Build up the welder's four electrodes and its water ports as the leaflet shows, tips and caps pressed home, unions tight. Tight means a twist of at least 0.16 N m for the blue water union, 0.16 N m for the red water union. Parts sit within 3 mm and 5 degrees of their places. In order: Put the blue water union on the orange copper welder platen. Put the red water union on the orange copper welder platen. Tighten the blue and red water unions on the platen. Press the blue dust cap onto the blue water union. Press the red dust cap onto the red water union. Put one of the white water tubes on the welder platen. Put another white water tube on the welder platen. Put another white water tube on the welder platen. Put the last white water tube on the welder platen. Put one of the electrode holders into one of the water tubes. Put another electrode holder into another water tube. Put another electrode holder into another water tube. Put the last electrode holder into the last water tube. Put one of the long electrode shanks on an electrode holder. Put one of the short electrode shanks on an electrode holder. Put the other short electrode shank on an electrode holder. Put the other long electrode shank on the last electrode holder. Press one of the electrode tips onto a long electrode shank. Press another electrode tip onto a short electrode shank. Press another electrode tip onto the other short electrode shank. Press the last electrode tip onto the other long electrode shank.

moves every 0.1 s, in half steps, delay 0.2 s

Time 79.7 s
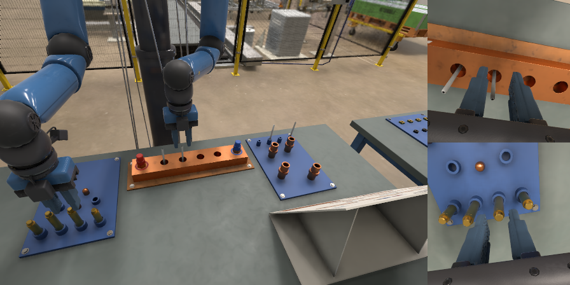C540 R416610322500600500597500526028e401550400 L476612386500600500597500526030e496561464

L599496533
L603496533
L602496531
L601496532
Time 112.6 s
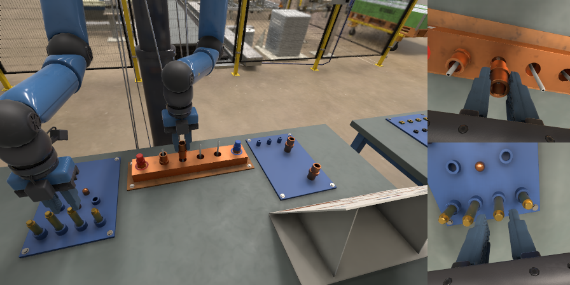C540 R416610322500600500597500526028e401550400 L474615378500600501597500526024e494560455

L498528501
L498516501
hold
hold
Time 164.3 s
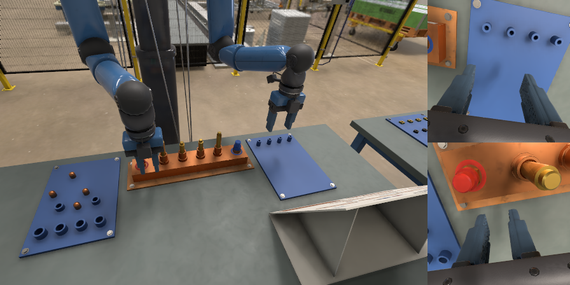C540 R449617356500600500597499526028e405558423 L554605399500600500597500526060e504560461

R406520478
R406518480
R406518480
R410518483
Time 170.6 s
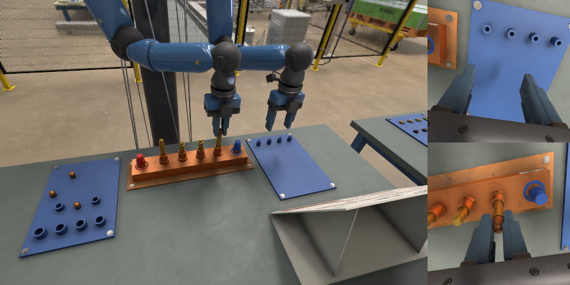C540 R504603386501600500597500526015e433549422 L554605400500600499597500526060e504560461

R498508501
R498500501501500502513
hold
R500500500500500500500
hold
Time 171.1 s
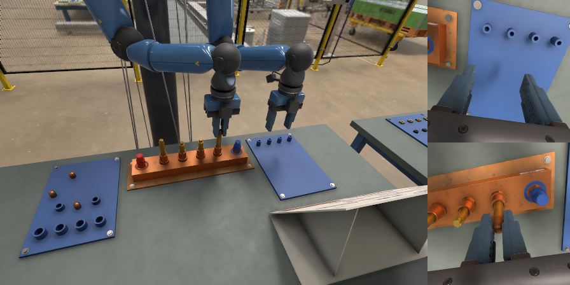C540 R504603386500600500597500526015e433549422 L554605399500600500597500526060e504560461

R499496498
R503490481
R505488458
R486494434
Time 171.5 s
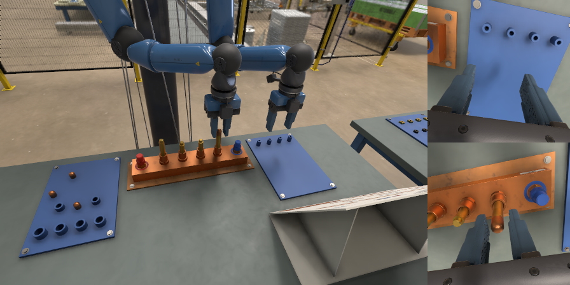C540 R504603385500600500597500526028e433549421 L554605399500600500597500526060e504560461

R457506421
R431516426
R414522440
R405524452 L498498501
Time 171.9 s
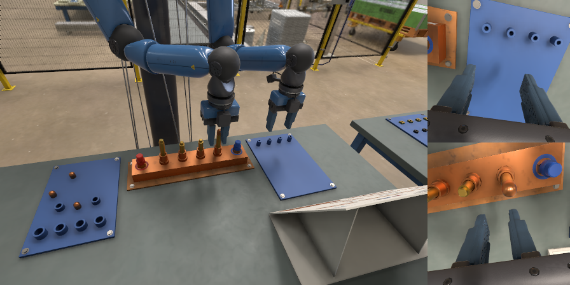C540 R498603370500600500597500526028e431548415 L554605399500600500597500526060e504560461

R403524458
R402524461
R402526464
R400526465
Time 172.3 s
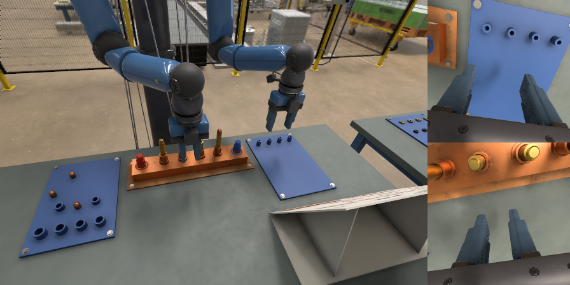C540 R477608359500600500597500526028e418553416 L554605399500600500597500526060e504560460

R400526465
R400524465
R398524466
R399524468
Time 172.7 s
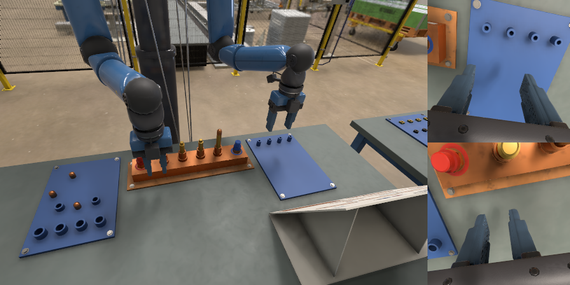C540 R454614351500600500597500526028e408556418 L554605399500600500597500526060e504560460

R399526468
R401524467
R399524468
R404524467
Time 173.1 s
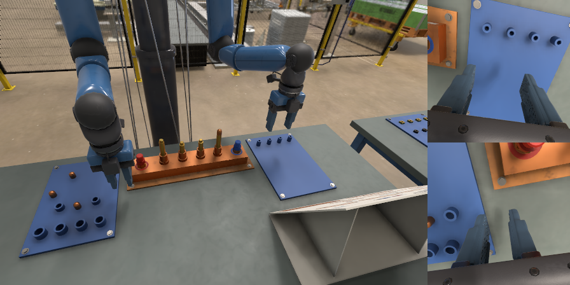C540 R432620344501600500597499526028e401557418 L554605399500600499597500526060e504560460

R411522470
R432516477
R455510485
R480504492
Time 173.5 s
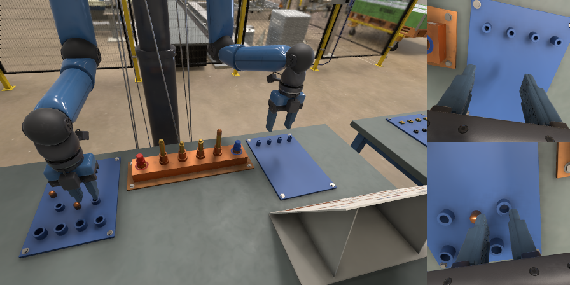C540 R411625337501600500597499526028e397557415 L554605399500600500597500526060e504560460

R496500498
hold
hold
R500512500
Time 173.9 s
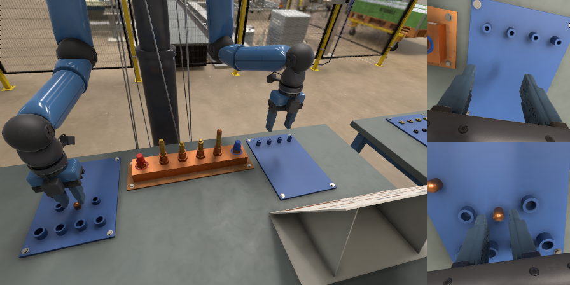C540 R407626336500600500597500526028e396557414 L554605399500600500597500526060e504560460

R498526501
R498528501
R500522500
R500512500
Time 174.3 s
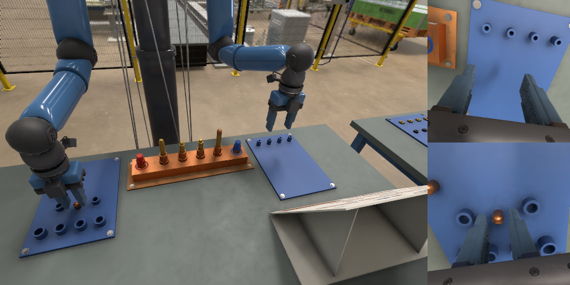C540 R407630336500600500597500526028e397556414 L554605399500600500597500526060e504560460

hold
hold
R500500500500500500478
hold
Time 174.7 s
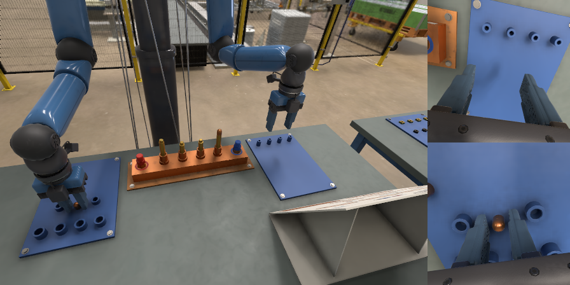C540 R407632336500600500597500526028e397556413 L554605399500600500597500526060e504560460

hold
hold
hold
hold
hold
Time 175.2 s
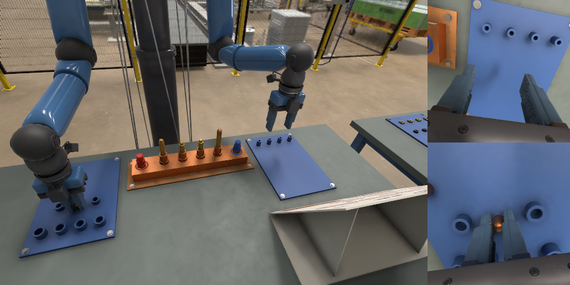C540 R407632335500600500597500526015e397556413 L554605399500600500597500526060e504560460

hold
R508482504
R521462510
R549454517
R573454527
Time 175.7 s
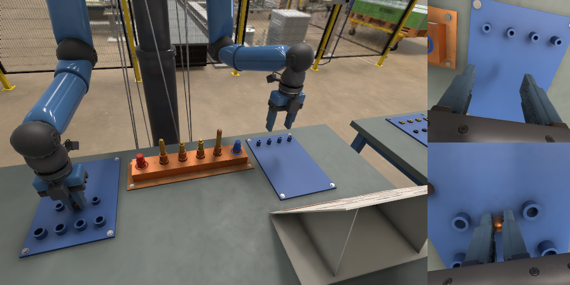C540 R409628336500600500597500526015e397557415 L554605399500600500597500526060e504560460

R586460533
R593468535
R597472537
R595474538
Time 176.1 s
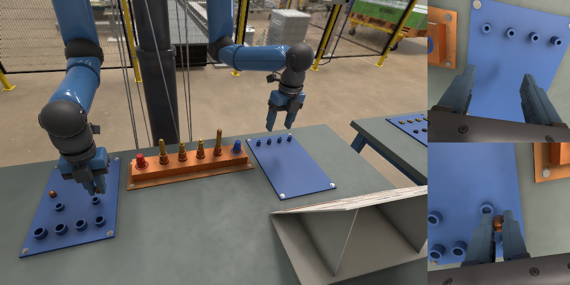C540 R427619343499600499597501526015e401558419 L554605399500600500597500526060e504560460

R593474542
R591472543
R589474547
R588474553
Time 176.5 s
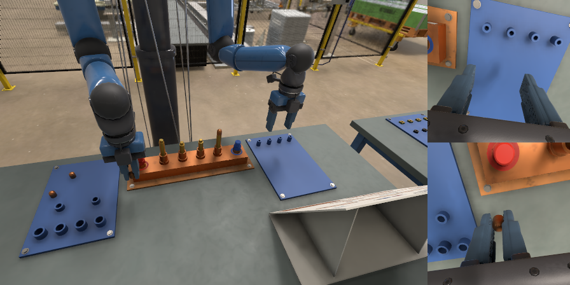C540 R448613352499600499597501526015e406557420 L554605399500600500597500526060e504560460

R585474555
R583474559
R582474562
R580476562
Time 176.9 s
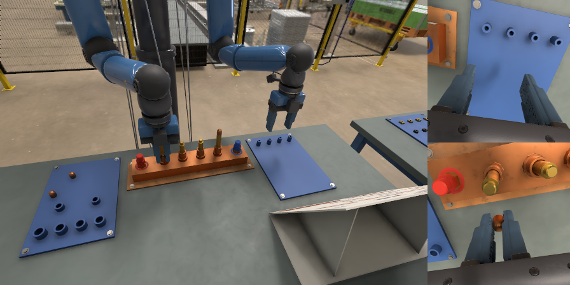C540 R468607365500600499597501526015e412557422 L554605399500600500597500526060e504560460

R577480561
R571484556
R553494541
R532504524
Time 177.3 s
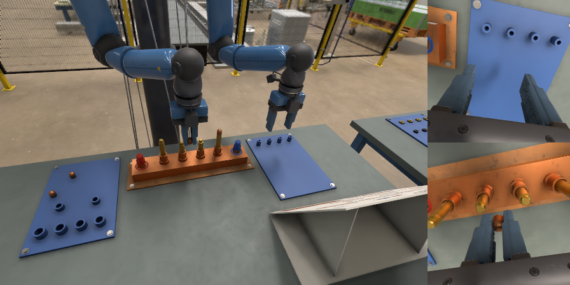C540 R485603378500600499597501526015e420555423 L554605399500600500597500526060e504560460

R515504511
hold
hold
hold
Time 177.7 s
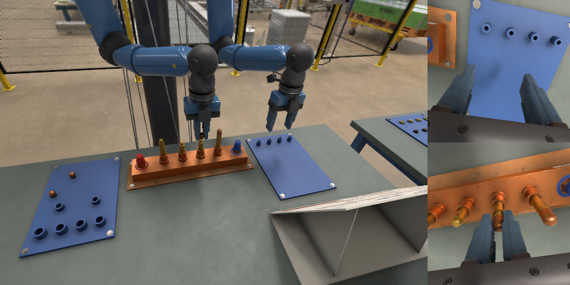C540 R489604382500600500597500526015e422554424 L554605399500600500597500526060e504560460

R498504501
R498508501
R500510500
R500512500
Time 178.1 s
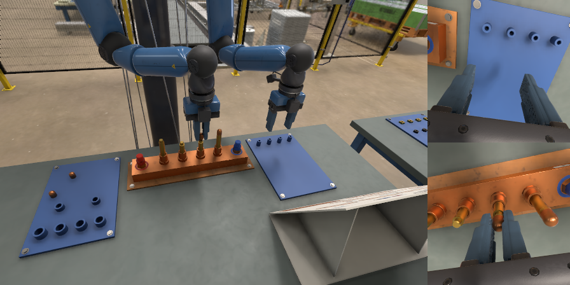C540 R489604382500600500597500526015e422554424 L554605399500600500597500526060e504560460

R500514500
R498518501
R498522501
R498526501
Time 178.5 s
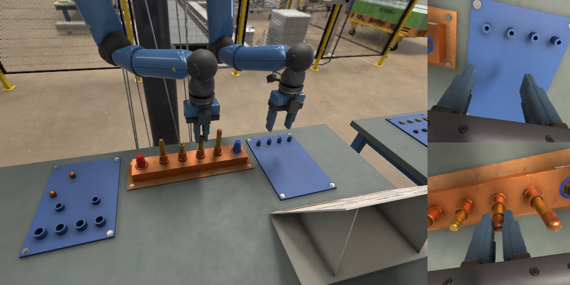C540 R489607382500600500597500526015e422554424 L554605399500600499597500526060e504560460

R500524500
hold
R498516501
hold
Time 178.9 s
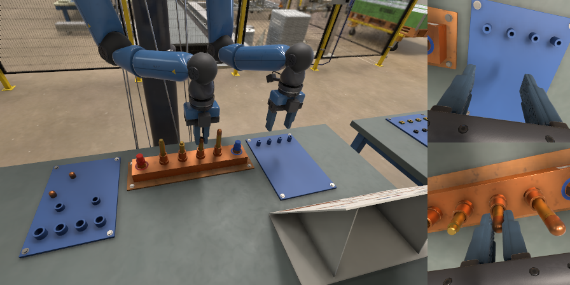C540 R489608381500600499597500526015e422554424 L554605400500600499597500526060e504560460

R498514501
R498508501
R498502501501500502513
R498500501
hold
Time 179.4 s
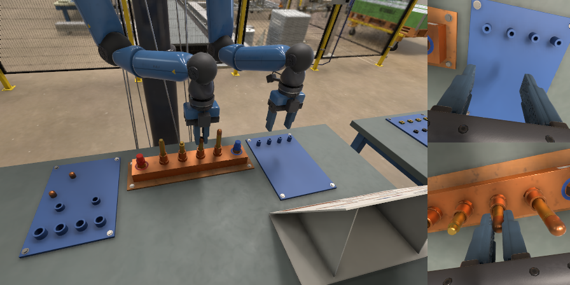C540 R489608382500600500597500526015e422555424 L554605399500600500597500526060e504560460

hold
hold
hold
R500498503
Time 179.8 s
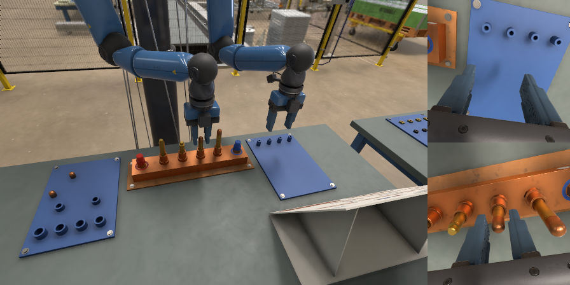C540 R489608382499600500597501526028e422554424 L554605399500600500597500526060e504560460

R495498518
R488500535
R470504541
R449506536
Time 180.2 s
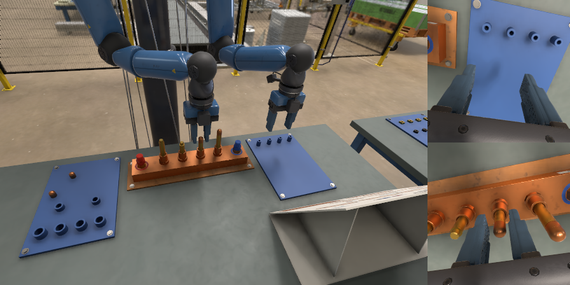C540 R488608385499600500597501526028e419556426 L554605399500600500597500526060e504560460

R426512520
R407516504
R399518488
R399518478
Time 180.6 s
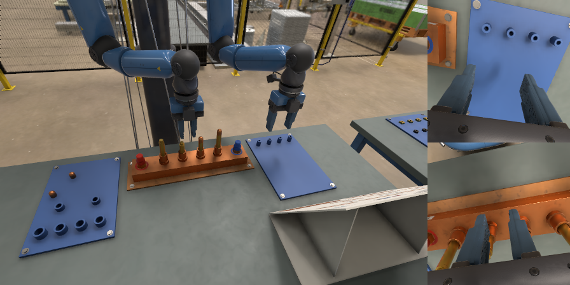C540 R472611390500600500597500526028e406560434 L554605399500600499597500526060e504560460

R400520472500500500500
R401520467
R403518466
R402518464
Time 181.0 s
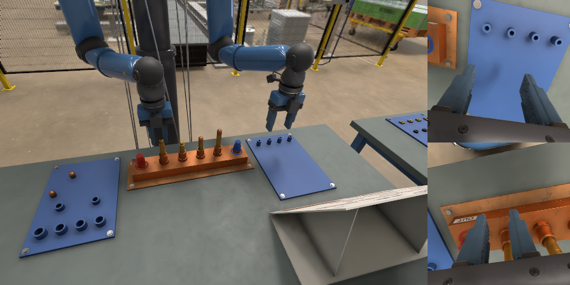C540 R450615384501600500597499526028e394561441 L554605399500600500597500526060e504560460

R403518463
R402518461
R402518461
R402518461
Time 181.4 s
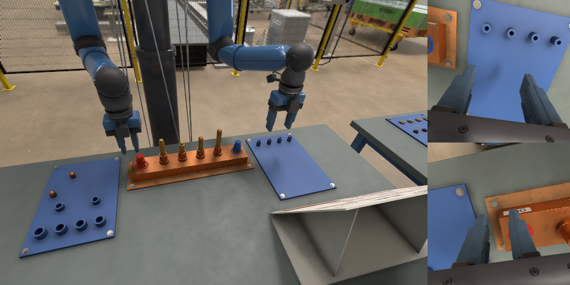C540 R428619376501600500597499526028e390561447 L554605399500600499597500526060e504560460

R402518461
R402518461
R408518462
R414516465
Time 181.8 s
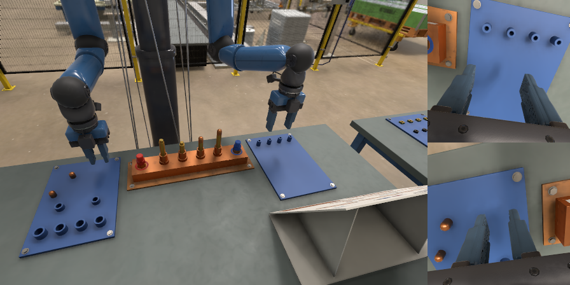C540 R406623368501600500597499526028e392561447 L554605399500600500597500526060e504560460

R434512473
R456508482
R478502489
hold
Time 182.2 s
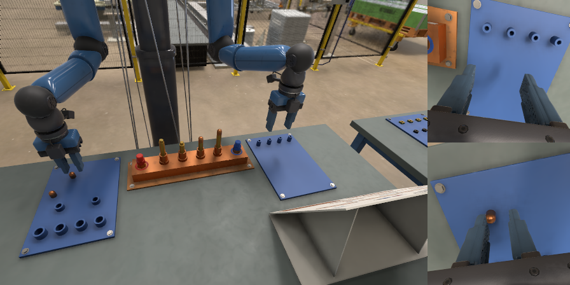C540 R391626363501600500597499526028e393561442 L554605399500600500597500526060e504560460

hold
hold
R500514500
R500528500
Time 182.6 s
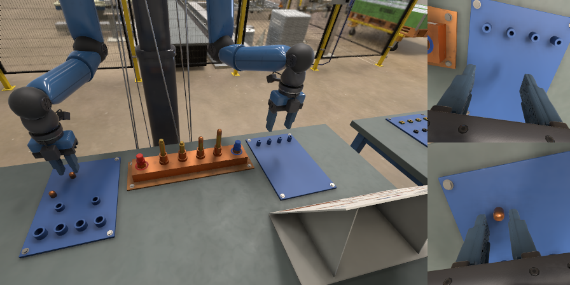C540 R391626362500600500597500526028e393561442 L554605399500600500597500526060e504560460

R500528500
R500522500
R500512500
R500504500
